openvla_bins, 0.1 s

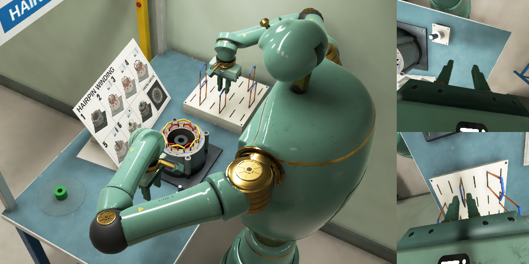R 95 -162 1729, -1 67 74, -88 -37 31, 18. L -135 169 1341, -1 67 74, -49 65 -59, 44. Base. Camera 1334, 2 -67 -74

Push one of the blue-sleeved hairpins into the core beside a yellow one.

128 128 128 128 128 128 1 128 128 128 128 128 128 102 128 128 128
